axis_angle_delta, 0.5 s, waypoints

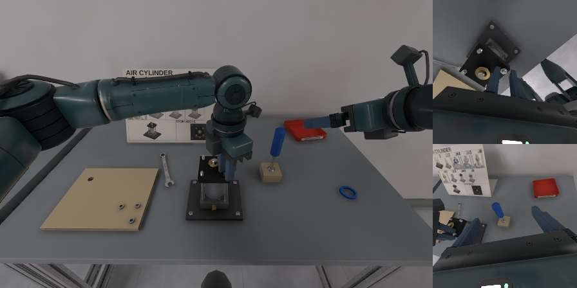R 484 -257 280, 77 28 -57, 34 -94 0, 110. L 435 -24 162, 0 0 -100, -87 -49 0, 21. Base. Head 0 38. Camera 116 0 495, 79 0 -62, 0 -100 0

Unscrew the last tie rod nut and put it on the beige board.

right position: 0.0 0.0 0.0
left position: 0.1 -0.1 -0.3; gripper: 0.0
base: 0.0 0.0 0.0
head: 0.1 -0.1
